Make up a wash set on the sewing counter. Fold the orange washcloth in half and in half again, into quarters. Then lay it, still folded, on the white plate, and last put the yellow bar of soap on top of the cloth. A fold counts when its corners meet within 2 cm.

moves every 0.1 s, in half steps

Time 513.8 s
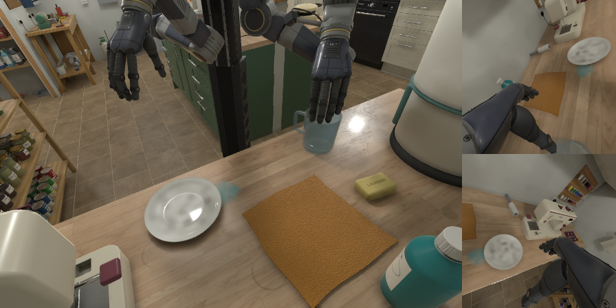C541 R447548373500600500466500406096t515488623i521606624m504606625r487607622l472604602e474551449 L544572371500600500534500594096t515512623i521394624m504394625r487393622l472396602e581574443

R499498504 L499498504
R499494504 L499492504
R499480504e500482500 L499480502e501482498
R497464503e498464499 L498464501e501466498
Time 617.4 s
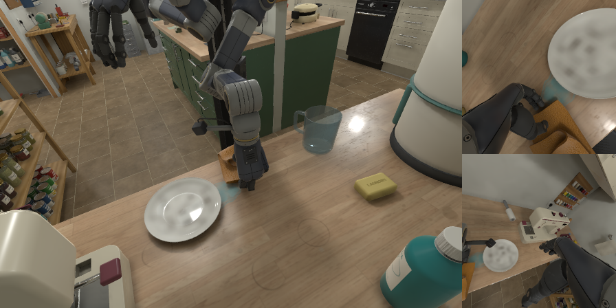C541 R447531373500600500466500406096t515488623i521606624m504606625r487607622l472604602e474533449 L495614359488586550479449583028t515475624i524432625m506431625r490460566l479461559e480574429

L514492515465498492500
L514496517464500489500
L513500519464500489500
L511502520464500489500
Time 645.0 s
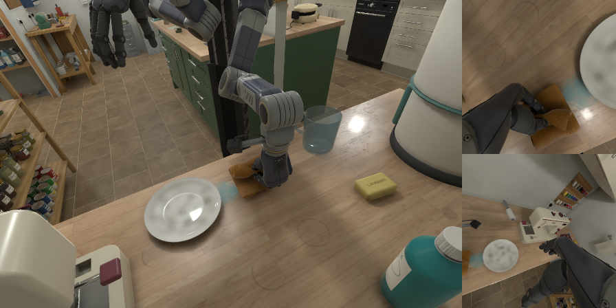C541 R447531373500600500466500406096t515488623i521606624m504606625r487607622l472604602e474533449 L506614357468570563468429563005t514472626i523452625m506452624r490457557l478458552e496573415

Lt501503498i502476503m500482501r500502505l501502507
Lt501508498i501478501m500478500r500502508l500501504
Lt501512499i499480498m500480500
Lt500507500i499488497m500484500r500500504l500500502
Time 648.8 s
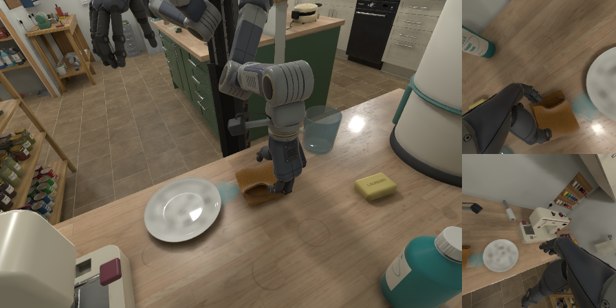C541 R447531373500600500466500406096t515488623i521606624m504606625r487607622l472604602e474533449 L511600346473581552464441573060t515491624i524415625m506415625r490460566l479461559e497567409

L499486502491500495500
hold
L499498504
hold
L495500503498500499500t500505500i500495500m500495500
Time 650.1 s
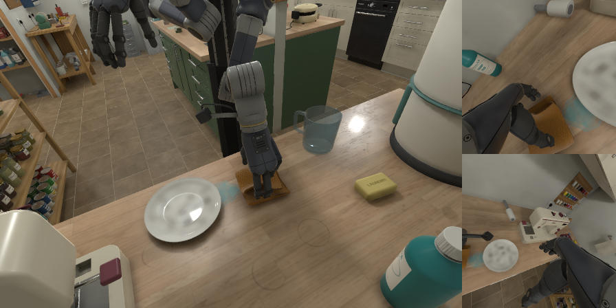C541 R447531373500600500466500406096t515488623i521606624m504606625r487607622l472604602e474533449 L501606347492596526470473591084t515503624i524404625m506403625r490460566l479461559e493582429

L491532508490504497500
L494532507494504498500
L496528505
L499522504498500499500
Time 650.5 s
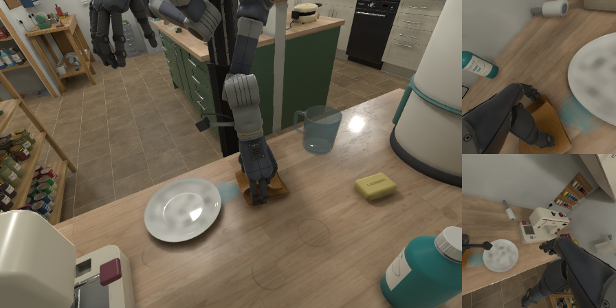C541 R447531373500600500466500406096t515488623i521606624m504606625r487607622l472604602e474533449 L500613348494598521472478594084t515503624i524404625m506403625r490460566l479461559e496585435

L499512504
hold
hold
Li500501500m500501500
Lt500495500i500506500m500505500
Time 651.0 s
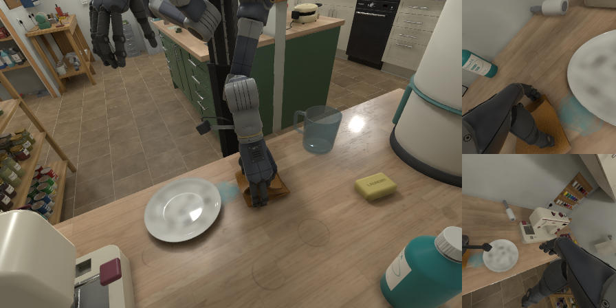C541 R447531373500600500466500406096t515488623i521606624m504606625r487607622l472604602e474533449 L500615348494598520472479594084t515503624i524404625m506404625r490460566l479461559e496586436

hold
Li500506500m500505500
Lt500496500m500504500
Lt500496500i500503500
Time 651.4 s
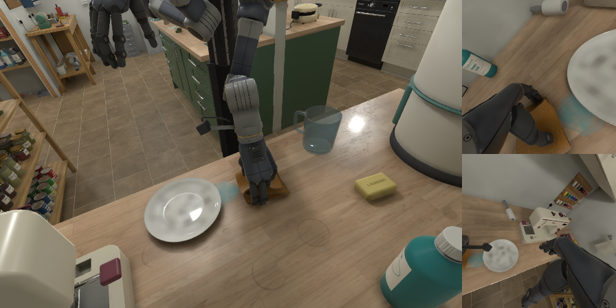C541 R447531373500600500466500406096t515488623i521606624m504606625r487607622l472604602e474533449 L500615348494598521472479594072t515498624i524411625m506410625r490460566l479461559e496586436

Lt501488500i500506500m500506500r500499498l500500498
Lt501482499i499510500m500509499r500500497
Lm500509499l501500497
Li500507500m500507500r500500497
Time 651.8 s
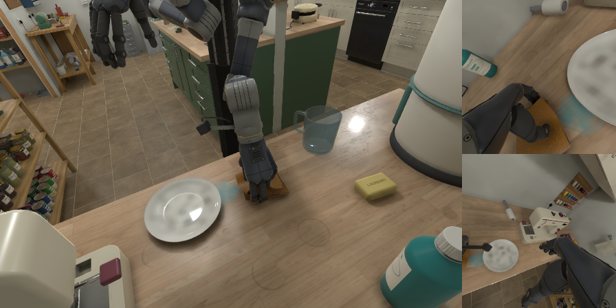C541 R447531373500600500466500406096t515488623i521606624m504606625r487607622l472604602e474533449 L500615348494598521472478594047t516481624i523420625m506419624r490460563l479461557e496586436

Lt500497500i500506500m500506500r500500497l501499497
hold
Lt500501500r500499497l500500498
Li500502500m500503500r500499499l500499499
Lr499499500l500500501
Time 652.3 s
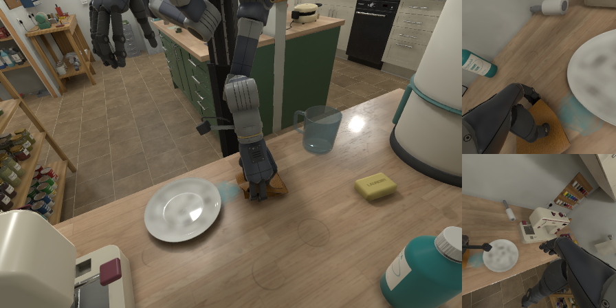C541 R447531373500600500466500406096t515488623i521606624m504606625r487607622l472604602e474533449 L500615348494598521472478594041t516481624i523426625m506424624r490459559l479460554e496586436

Lm500501501r499500502
Lm500501501r500500503l500501502
L499494502l500501502
L501480498r500500502
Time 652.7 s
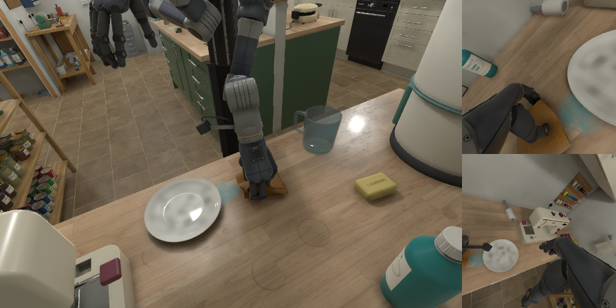C541 R447531373500600500466500406096t515488623i521606624m504606625r487607622l472604602e474533449 L500614348494598521472478594041t516482624i523426625m506425626r490459562l479461556e496586435

L502464494500504500500r500500502l500500502
L503456490498512499500i501501500
L506456487496518499500t499500501
L507464492496526501500t499504501i500494500m500495500r500500502l500500502
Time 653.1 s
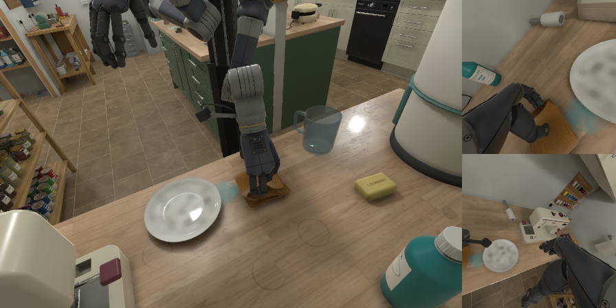C541 R447531373500600500466500406096t515488623i521606624m504606625r487607622l472604602e474533449 L502605345496598520482480596040t515482624i524427625m506425626r490459564l478461558e495583431

L506474495495532503500t499513501i500485500m500487500
L502486499496526501500t500513500i500485500m500487500l501500501e500496492
L499494502
hold
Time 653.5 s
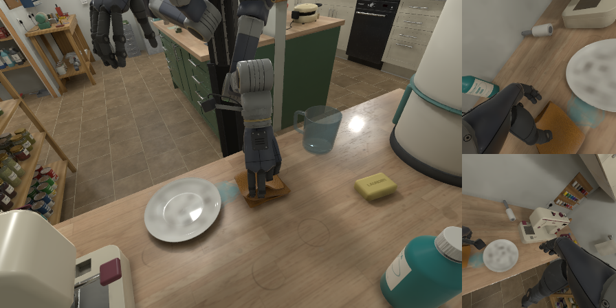C541 R447531373500600500466500406096t515488623i521606624m504606625r487607622l472604602e474533449 L502603344498598518496482598067t515494625i524411625m506412626r490459566l479461559e495583429

L499498504500500500500t500497500i500503500m500503500
L501498504498512501500t500494500i500505500m500505500
L503496503495528503500i500505500m500505500
L505496504495536503500t500496500i500505500m500505500
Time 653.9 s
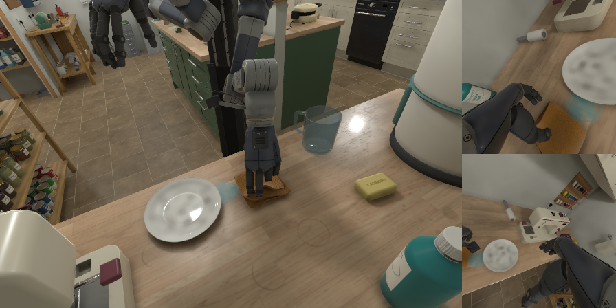C541 R447531373500600500466500406096t515488623i521606624m504606625r487607622l472604602e474533449 L503603345499599516510484598058t515490625i524416625m506416626r490459566l479461559e497583429

L505494506495538503500t500496500i500505500m500505500
L502494507495538503500t500499500i500501500m500501500
L503494505495536503500t500493499i499503500m500503499r500500499l500500499
L503496505495536503500t500499500i500501500m500501500r500501500l500501500
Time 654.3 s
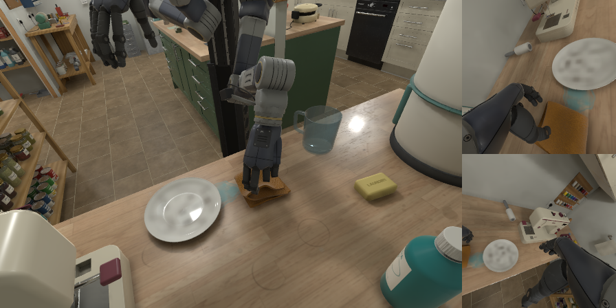C541 R447531373500600500466500406096t515488623i521606624m504606625r487607622l472604602e474533449 L504602345502599512537488592050t515485624i523420625m506420625r490459565l479461559e500583428

L503496505495538503500t500494499i500505500m500505499r500500499l500500499
L505496506495538503500t500501500i500501500m501500500r500500501l500500501
L505494506495536503500t500501500m500499500
L505494506495536503500i500498500
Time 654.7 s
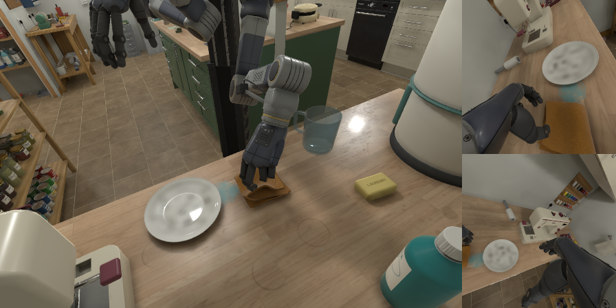C541 R447531373500600500466500406096t515488623i521606624m504606625r487607622l472604602e474533449 L505601345503600508562492578048t515485624i523422625m506421625r490460566l479461560e502583425

L505496506495538503500
L505496506495538503500
L503494505497536503500
L503494505497536503500
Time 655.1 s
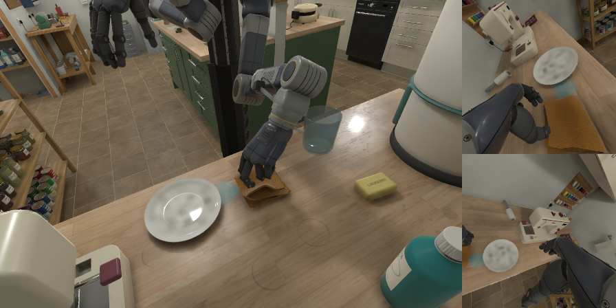C541 R447531373500600500466500406096t515488623i521606624m504606625r487607622l472604602e474533449 L506601346502600504582496558049t515485624i524421625m506421625r490460566l479461560e505581421

L505494506494536505500
L505496506495536503500
L505496506495536503500
L503496505497524503500
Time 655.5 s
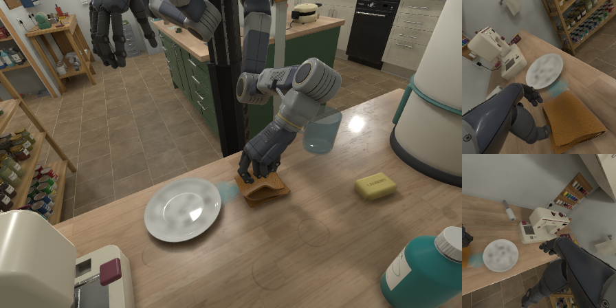C541 R447531373500600500466500406096t515488623i521606624m504606625r487607622l472604602e474533449 L507600346500600500594500534049t515485624i524421625m506421625r490460566l479461560e509578417

L501498502499510502500
hold
hold
L497514510501504498500t500502500i500498500m500498500
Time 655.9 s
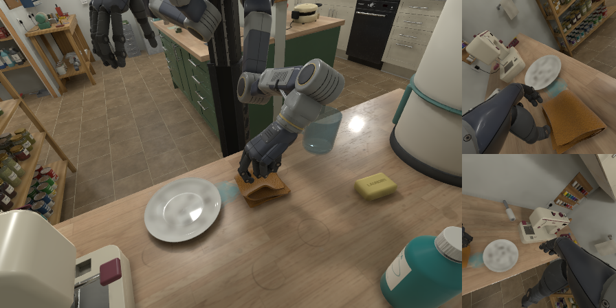C541 R447531373500600500466500406096t515488623i521606624m504606625r487607622l472604602e474533449 L507600346500600500595500531049t515485624i524421625m506421625r490460566l479461560e509578416

L496530513501508498500
L496538513500510500500t500502500e497508511
L497540511498508499500
L495540509498506499500
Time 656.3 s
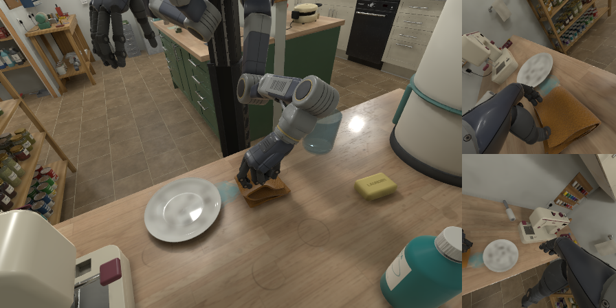C541 R447531373500600500466500406096t515488623i521606624m504606625r487607622l472604602e474533449 L507609348501600500597499525053t515487624i524419625m506419625r490460566l479461560e509580419

L496538507500504500500
L499532504
L499524504
L499512504
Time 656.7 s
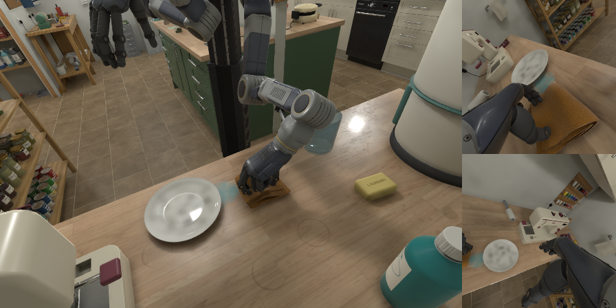C541 R447531373500600500466500406096t515488623i521606624m504606625r487607622l472604602e474533449 L506615349500600500597500524053t515487624i524419625m506419625r490460566l479461560e510581421

hold
hold
hold
L495502511t500508500i500493500m500493500
L488502526t500509500i500491500m500491500
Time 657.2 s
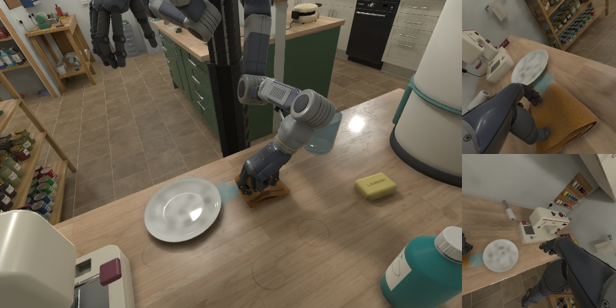C541 R447531373500600500466500406096t515488623i521606624m504606625r487607622l472604602e474533449 L506615349501600500597500524054t514488624i524418625m506418625r490460566l479461560e510582422

L480502538t501509500i500491500m501491500
L476500545t502507500i500494500m500497500
L474500551m500501501
L474502551502498501500t503498501i500499500m500501500
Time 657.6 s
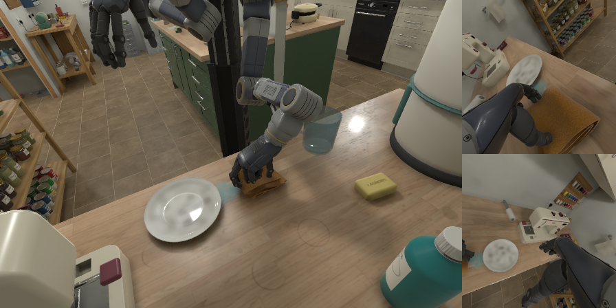C541 R447531373500600500466500406096t515488623i521606624m504606625r487607622l472604602e474533449 L502615358501600500597499524073t513498624i523409625m506411625r490460566l479461560e508586430

L475502549t502489501i500504500m500503500r500500499l500500499
L475500547t502481500i500508500m500506499r500500497l500500497
L473500548t502478499i500510500m500508499l501500497
L473502548i500508500r500500497
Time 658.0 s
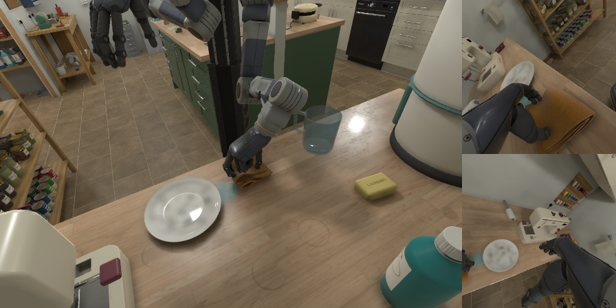C541 R447531373500600500466500406096t515488623i521606624m504606625r487607622l472604602e474533449 L497615367501600500597499525053t514484624i523416625m506416625r490460564l479461558e508590439

L475502549499498502500t502491499i500507500m500506500r500500497l501499497
L475502547i500506500m500505500
L477502541t501499500r500500497
L481502534t501500500m500503500r500499497l500500498
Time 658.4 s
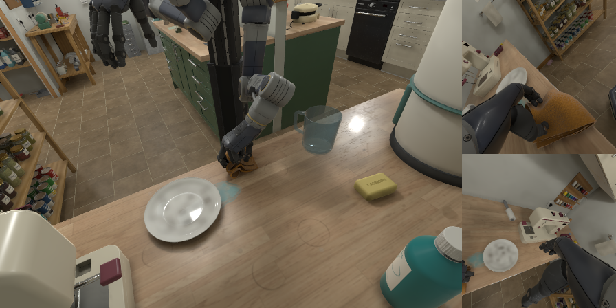C541 R447531373500600500466500406096t515488623i521606624m504606625r487607622l472604602e474533449 L492615376501600499597500526040t514477624i523422625m506422625r490460561l479460555e509593449

L489502524r499499498l500499499
Lt501500500r499499500
Lt501500501r500500502l500500502
Lt502500501r500500503
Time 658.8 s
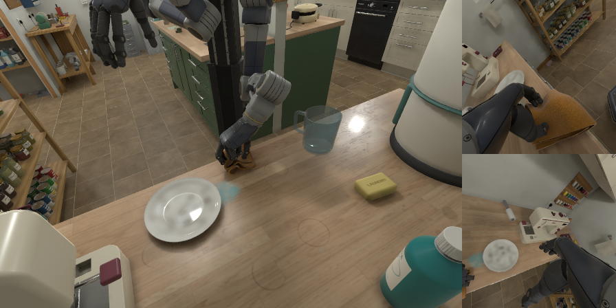C541 R447531373500600500466500406096t515488623i521606624m504606625r487607622l472604602e474533449 L491615379500600500597500525041t513479624i523423625m506423625r490459560l479459554e510594451

Lr500501503l500501503
hold
L499496502r500500502
L499482502t502503500i500499500m500499500r500500502l501500501
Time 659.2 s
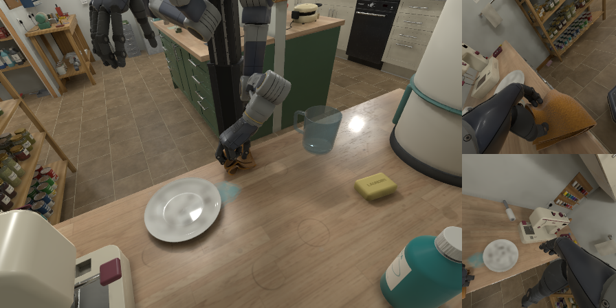C541 R447531373500600500466500406096t515488623i521606624m504606625r487607622l472604602e474533449 L491615379500600500597500525041t514479624i523423625m506423625r490460563l478460557e510593451

L499470504t501508500i500495500m500495501r500500502l500500502
L499460504t500511500i500493500m500493501r500500502l500501502
L498456501502500501500t500509500m500494500r500500502
L498460499
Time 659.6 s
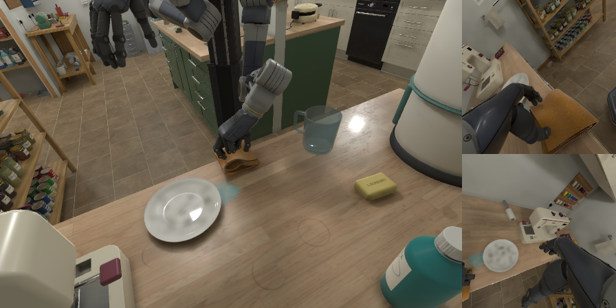C541 R447531373500600500466500406096t515488623i521606624m504606625r487607622l472604602e474533449 L491607379500600500597500525056t515489624i523417625m506417626r490460565l478461559e508593447

L500466500
L499480502
hold
hold
